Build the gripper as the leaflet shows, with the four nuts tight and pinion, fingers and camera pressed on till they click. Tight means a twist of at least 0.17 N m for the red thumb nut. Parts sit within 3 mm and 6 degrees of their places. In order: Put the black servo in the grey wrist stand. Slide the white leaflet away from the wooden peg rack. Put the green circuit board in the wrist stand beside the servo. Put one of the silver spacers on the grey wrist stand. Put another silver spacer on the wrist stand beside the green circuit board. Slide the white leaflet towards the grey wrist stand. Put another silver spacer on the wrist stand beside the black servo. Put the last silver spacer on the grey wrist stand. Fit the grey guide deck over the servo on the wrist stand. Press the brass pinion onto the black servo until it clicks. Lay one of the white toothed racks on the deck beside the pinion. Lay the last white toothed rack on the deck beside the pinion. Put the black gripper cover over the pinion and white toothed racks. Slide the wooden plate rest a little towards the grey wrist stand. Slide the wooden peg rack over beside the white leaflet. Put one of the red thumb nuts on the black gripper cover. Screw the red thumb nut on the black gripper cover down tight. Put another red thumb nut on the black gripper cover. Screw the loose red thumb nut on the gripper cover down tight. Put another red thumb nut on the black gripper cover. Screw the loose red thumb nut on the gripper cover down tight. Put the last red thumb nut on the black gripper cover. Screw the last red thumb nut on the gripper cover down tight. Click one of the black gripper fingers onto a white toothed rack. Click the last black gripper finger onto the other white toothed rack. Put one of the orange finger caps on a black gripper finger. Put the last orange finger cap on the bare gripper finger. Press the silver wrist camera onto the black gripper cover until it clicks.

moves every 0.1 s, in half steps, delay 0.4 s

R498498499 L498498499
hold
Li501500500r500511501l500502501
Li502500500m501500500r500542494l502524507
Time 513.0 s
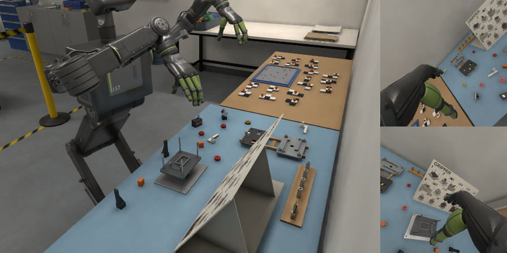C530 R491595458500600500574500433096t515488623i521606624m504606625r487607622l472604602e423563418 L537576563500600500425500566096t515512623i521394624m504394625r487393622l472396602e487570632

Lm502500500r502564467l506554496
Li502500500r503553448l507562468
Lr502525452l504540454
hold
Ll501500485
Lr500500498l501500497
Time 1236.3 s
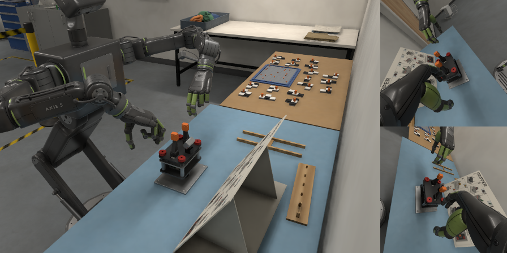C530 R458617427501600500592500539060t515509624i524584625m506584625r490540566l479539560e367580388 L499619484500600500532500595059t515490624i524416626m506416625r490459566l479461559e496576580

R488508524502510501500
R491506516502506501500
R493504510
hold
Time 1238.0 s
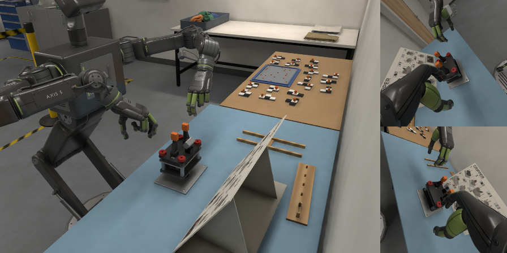C530 R454619436501600500598499519049t515515625i524579625m506579625r490540566l479539560e368579388 L499618483500600500533500595049t515485625i524421626m506421626r490459566l479461559e496575577

R528572465500506500500t500504500i500496500m500496500r500500499l500500499 L475494440501510498500t500499501r500500501
R520564475499504497500t500500501r500500501l500500501 L480504450498508499500t500494500i500503500m500503500r501500500l501500500
R513550485499504497500t500503500m500499500 L484508464498506499500t502477493i498512497m499511496r500500497l501500497
R507536492t500499500 L488508473498504499500t500502500i500499500m500499500r500500501l501500500
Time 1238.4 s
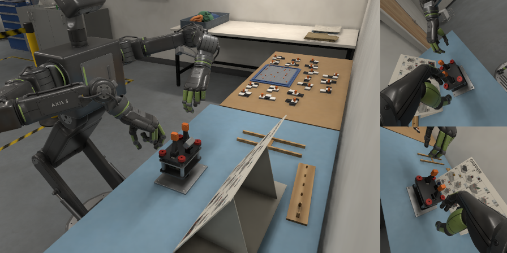C530 R463626425500600500599500516034t515524624i523573625m506573625r490540565l478539559e371582388 L495611471500600500540500592025t516472623i523431625m506431624r490459565l478461559e497571563

R506524495m501500500 L491506482r500500501l500500501
R503516497 L493506489500502500500
R502510501m500499500 L497504495
R500506500 L499500497
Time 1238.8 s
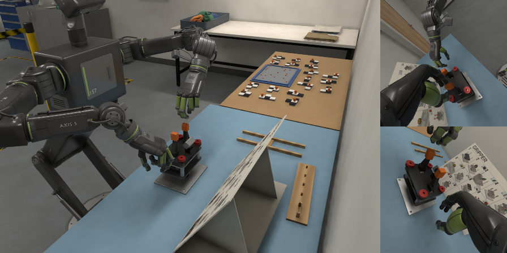C530 R468640420500600500599500513029t515525624i523569625m506570625r490540566l478539559e373587388 L491613460501600500545500589005t516460621i523440624m506439623r490460564l479461558e496573553

R499500502 Le499494497
L499498504
hold
hold
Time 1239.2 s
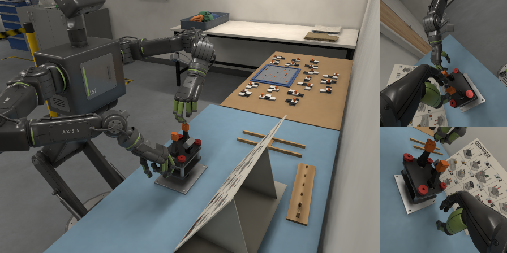C530 R468644419501600500599499513030t515524624i523569625m506569625r490540566l478539559e374588388 L490614457501600500546500589027t515474624i524432625m506432625r490460566l479461560e496573551

hold
hold
L497512501
L497526501
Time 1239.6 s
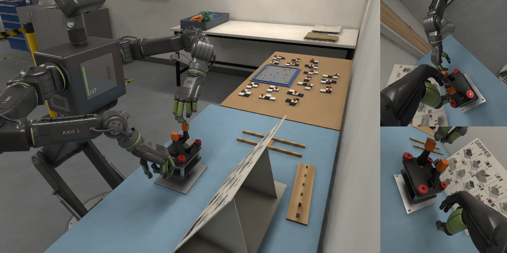C530 R468644419501600500599499513030t515524624i523569625m506569625r490540566l478539559e373588388 L490614457501600500546500589027t515475624i524432625m506432625r490460566l479461560e496572551

L499532504
L501528504
L499516504
hold
L499498502
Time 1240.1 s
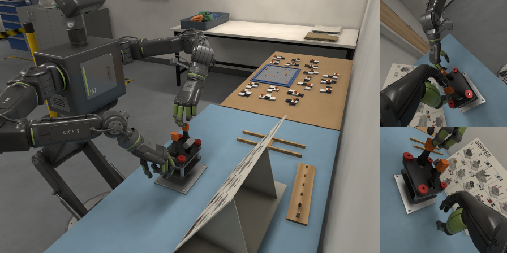C530 R468644419501600500599499513030t515524624i523569625m506569625r490540566l478539559e373588388 L490619457501600500546500589027t515475624i524432625m506432625r490460566l479461560e496575551

R499498502 Lt500496500i500505500m500504500
hold
Lt500496500i500505500m500504500
Lt500496500i500505500m500504500
Li500505500m500504500
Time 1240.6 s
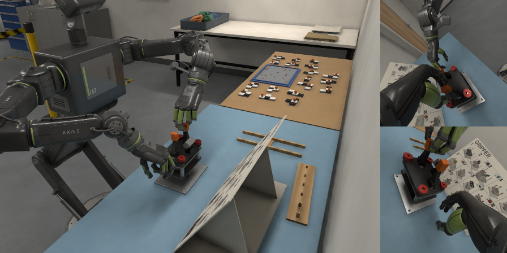C530 R468644419501600500599499513030t515524624i523569625m506569625r490540566l478539559e373588388 L490621457501600500546500589027t515475624i524432625m506432625r490460566l479461560e497576551

Lt500497500i500506500m500504500
Lt500497500i500506500m500505500
Lt500501500i500501499m500504500
Lm500505500
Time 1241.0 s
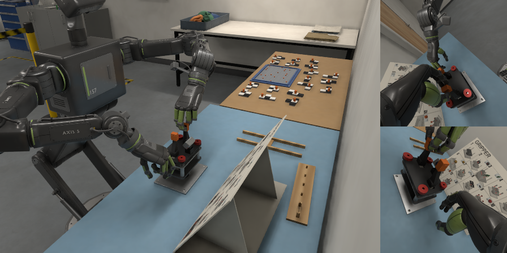C530 R468644418501600500599499513030t515524624i523569625m506569625r490540566l478539559e373588388 L490621457501600500546500589016t515469624i524439626m506437625r490460566l479461560e497576551

Lt500495499i499503499m500500499
Lt500490498i499506499m500501499r500500498l500500498
Lt501486496i499508498m500502498r500500497l501500497
Lm500504498
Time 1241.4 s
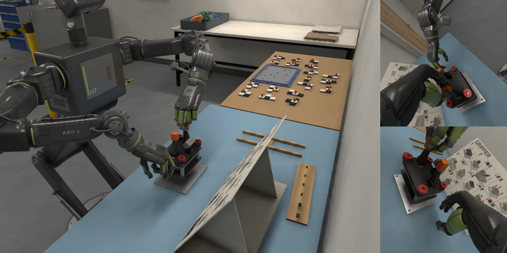C530 R468644418501600500599499513030t515524624i523569625m506569625r490540566l478539559e373588388 L490621457501600500546500589012t515470625i524443626m506442625r490460566l479461560e497576551

L497498501m500505498r500500497l501499497
Li498507498r500500497
L497498501m499505498l500500498
Lr500500497l500500498
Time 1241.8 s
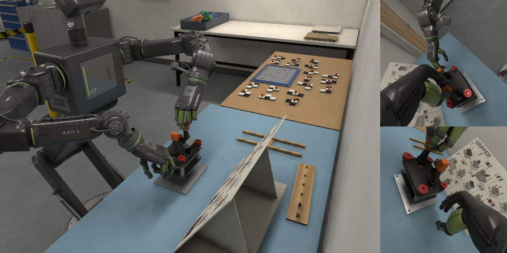C530 R468644418501600500599499513030t515524624i523569625m506569625r490540566l478539559e374588388 L490621457501600500546500589010t515468624i524443626m506441625r490460564l479461558e497576551

hold
L499498502t502488497r500499497l500499498
Lt502491498i499506498m500504499r500500498
Lt500497499i500502499m500501499r500500501l501500500
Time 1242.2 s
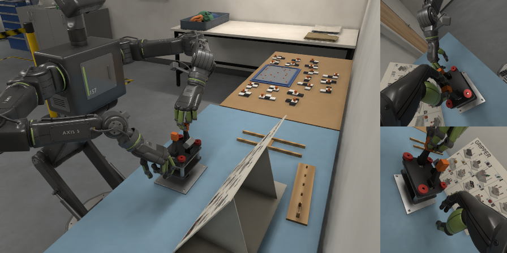C530 R468644419501600500599499513030t515524624i523569625m506569625r490540566l478539559e374588388 L490621457501600500546500589010t515468624i524444626m506442625r490460561l479460555e497576551

Lt500501500i500499500m500499500l500501501
Lt500503500i500496500m500496500
Lt500505500i500495500m500495500
Lt500508500i500488500m500492500r500500502l500500502
Lt500504500i500491500l501501503
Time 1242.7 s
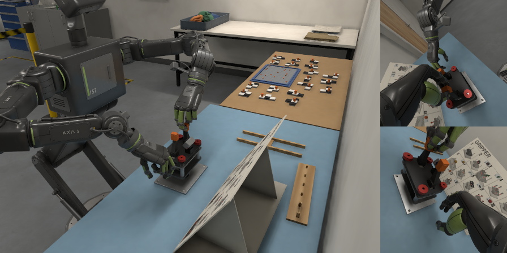C530 R468644418501600500599499513030t515524624i523569625m506569625r490540566l478539559e374588388 L490621457501600500546500589011t515469624i524443626m506442625r491460559l479460553e497576551

Lt500501500
Lr500500502l500501502
Ll500500502
R499494504t500494500i500507500m500507500 L499494502r499500502
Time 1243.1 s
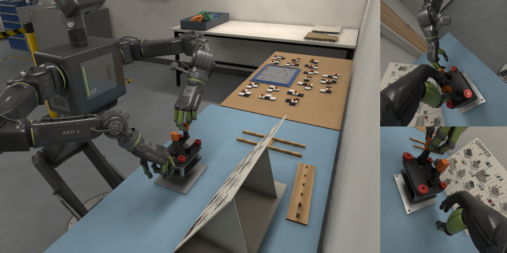C530 R468644418501600500599499513030t515524624i523569625m506569625r490540566l478539559e374588388 L490621456501600500546500589025t515475624i524435626m506435625r491460561l479460555e497576551

R497482503t500485500i500515500m500515500 L499482502i500501500r499500502
R495466503 L499470504r500500502l500500501
R491444501500496500500 L500464508r500500502l500500501
R489430501500494500500e492472500 L503466516t500506500i500494500m500494500e498480508
R489428501500494500500 L510474535500494500500t500516500i500483500m500483500
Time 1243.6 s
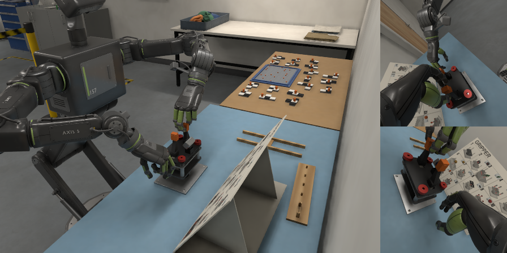C530 R468643419501600500599499513036t515521624i523572625m506572625r490540566l478539559e373587388 L490621456501600500546500589027t515474624i524432626m506432625r490460563l479461558e497576551

R489434503499494502500 L518484556500490500500
R491444503499494502500 L525494575498490499500
R491458503 L527504580500488500500
R489470503 L525514573499488502500e499506571
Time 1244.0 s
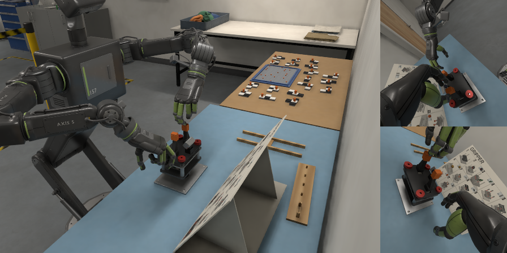C530 R467631418501600500599499515059t515509624i523584625m506584625r490540566l478539559e371583388 L491614458501600500545500589032t515477624i524430626m506430625r490460566l479461559e496572554

R489482501500498500500 L519518559499490502500
R492492500 L513516544500492500500
R494498500 L509518532
L506514521502498501500
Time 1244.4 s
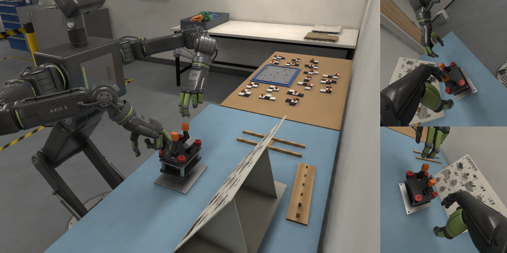C530 R464620419500600500598500519060t515509624i523584625m506584625r490540566l478539559e369580388 L496614474501600500537500593059t515490624i524416626m506416625r490460566l479461559e497573571

L503508516
L503504511500498500500
L500502506
hold
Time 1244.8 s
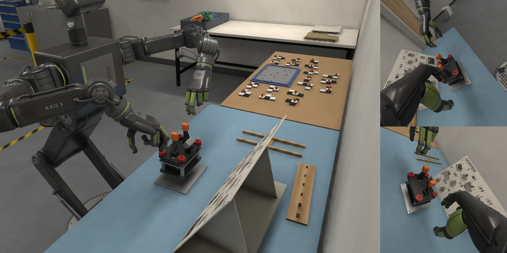C530 R463619418501600500598499520060t515509624i523584625m506584625r490540566l478539559e368580388 L499618483500600499533501595060t515491624i524416626m506415625r490460566l479461559e496575578

hold
hold
hold
hold
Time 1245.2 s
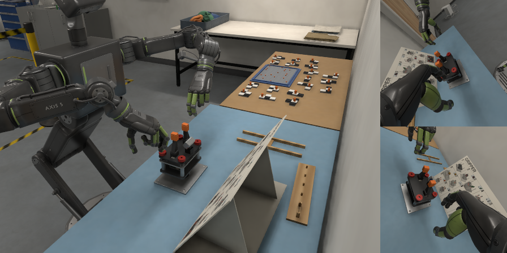C530 R463619418500600500598500519060t515509624i523584625m506584625r490540566l478539559e368580388 L499619484500600499532500595060t515491624i524416626m506415625r490460566l479461559e496576580

hold
R506500494t500513500i500488500m500488500 L496494492500492500500t500487500i499511500m500512500
R514506488 L495492484500482500500
R517526485500496500500t500513500i500488500m500488500 L494494479500468500500t500488500i500511500m500512500
R517550485500494500500t500502500i500499500m500499500 L494498479500458500500t501499500i500502500m500501500
R517570486500492500500t500505499i500497499m500498499r500500498l501500498 L493502477501450498500t501495499i500504499m500503499r500500499l500499499e495464490
R514582488499490497500t500498500i500499500m501500500r500500501l501500500 L493506477501444498500t500497500i500505500m500504500r500500501l500500501e493458481
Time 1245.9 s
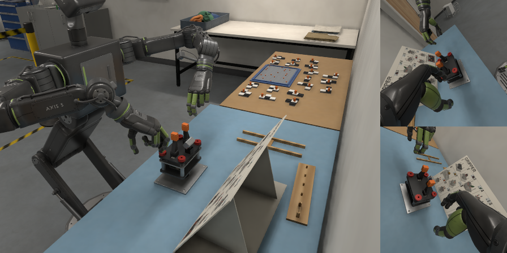C530 R465620417500600500598500520043t515517624i524575626m506575625r490540566l478539559e369580388 L499619483500600500525500597043t515482624i523423626m506424625r490460566l479461559e496575579

R509582490499490497500t500503500i500496500m500497500r499500500e511526497 L493510477498440499500
R506576494500492500500i500498501r500500501l500500501e512522502 L492516479498440499500t500499500i500501500m500501500r500500501l501500501e500482485
R505560497500492500500t500504500i500499500m500499500 L491520481500440500500t500493499i500504499m500503499r500500498l501499498e499480458
R504550499t500499500 L493524481500440500500t500499500i500500499m500501500r500500499l501500500e498478447
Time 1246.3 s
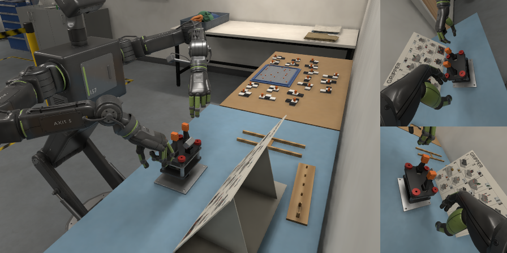C530 R469635413500600500597500526033t515523624i523571625m506572625r490540565l479539558e372586388 L498619477501600500489500599032t515476624i524429625m506429625r490460565l478461559e495568576

R503536499499496497500t499500500m500499500 L495520484498444499500e498486447
R501526498t500499500 L495520488498446499500m500499501r500500501l500500501e499494449
R500518500500498500500 L496518492500454500500e499498451
R501512503 L497514495500462500500t500501500i500500501e499502458
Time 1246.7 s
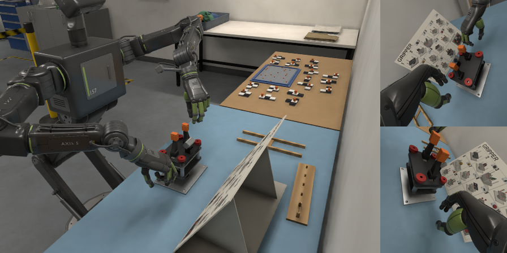C530 R470649412500600500595500531030t515525624i523569625m506570625r490540566l479539559e375590388 L497624472501600500446500584024t515472624i524433625m506433625r490460565l479461559e494563568

R499508502 L499514497500470500500e498502466
R499504502 L497512497500478500500e497502470
L497508497500484500500
L498508499500488500500
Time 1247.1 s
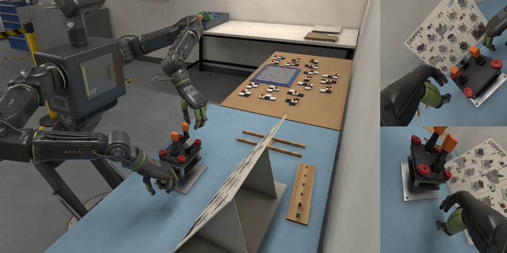C530 R471654411501600500595499533030t515524624i524569625m506569625r490540566l479539559e376592388 L496628470501600500421500561027t515474624i524432625m506432625r490460566l479461560e494562558

L498506499
L497504501500498500500
hold
hold
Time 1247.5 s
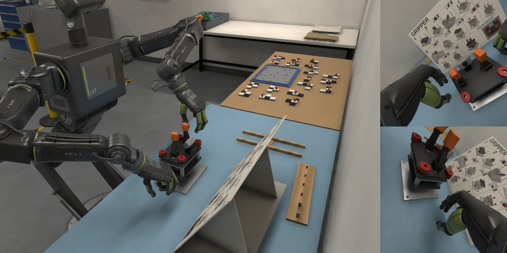C530 R471655411501600500595499533030t515524624i524569625m506569625r490540566l479539559e376592388 L496631469500600500413500549028t515475624i524432626m506432625r490460566l479461560e494563553

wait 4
L497500495
L492502487
L487502481
L486502479500502500500
